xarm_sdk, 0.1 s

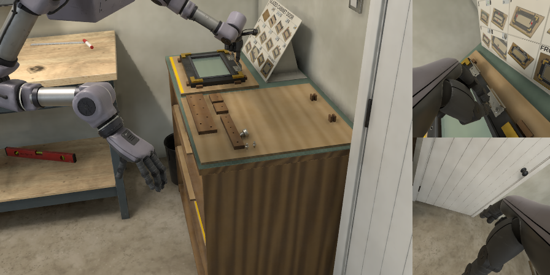R 257 -318 173, -1 -10 -100, 100 5 -2, 96, tips 15 -12 123, 26 105 124, 5 106 125, -16 106 122, -40 102 103. L 204 730 97, -1 3 -100, 37 -93 -4, 0, tips 15 -37 124, 21 -54 126, 5 -44 68, -12 -41 61, -27 -39 55. Base. Camera 752 -1152 843, -31 81 -51, 94 33 -4
right.set_servo_cartesian([256.6, -317.7, 173.3, -179.1, 5.5, 92.8])
right.set_gripper_position(850)
right.move_thumb(15.0, -12.0, 123.1)
right.move_index(25.9, 105.4, 124.4)
right.move_middle(5.0, 106.2, 125.3)
right.move_ring(-16.1, 106.2, 121.7)
right.move_little(-39.7, 102.0, 103.2)
left.set_servo_cartesian([203.6, 729.5, 96.7, -178.0, -0.3, 21.5])
left.set_gripper_position(0)
left.move_thumb(14.8, -36.7, 124.1)
left.move_index(21.0, -53.8, 125.6)
left.move_middle(5.0, -43.7, 68.2)
left.move_ring(-11.5, -41.2, 60.5)
left.move_little(-27.3, -38.5, 55.0)
base.move(0.0, 0.0, 0.0)

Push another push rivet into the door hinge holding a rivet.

right.set_servo_cartesian([256.7, -317.8, 173.3, -179.1, 5.5, 92.8])
right.move_thumb(15.0, -11.9, 123.1)
left.set_servo_cartesian([182.8, 762.4, 85.7, -177.3, -0.5, 29.0])
left.move_thumb(16.8, -40.7, 123.1)
left.move_index(20.0, -48.8, 123.6)
left.move_middle(5.0, -43.7, 68.1)
left.move_ring(-11.4, -41.3, 60.5)
left.move_little(-27.1, -38.6, 54.9)
